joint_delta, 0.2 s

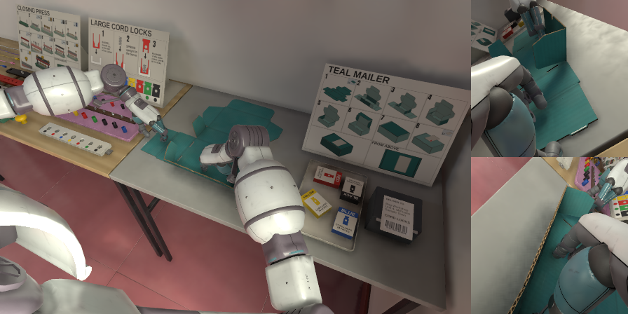R joints 40 36 -36 106 64 -71 -52, 600 -101 819, 17 -2 -98, 6 100 -1, 76, tips 22 -9 153, 22 122 155, 8 54 93. L joints 60 46 -57 83 102 -67 -74, 662 206 814, -1 -11 -99, 4 99 -11, 34, tips 22 -21 139, 23 -95 140, 8 -55 93. Torso joints 523. Base. Camera 109 -414 1548, 59 30 -74, 42 -90 -3

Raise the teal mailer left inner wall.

R508495485491479488506498t500501500i504499501m500500500 L497494500489496503492501t500501501i500499501m500501500 T499 B500500500
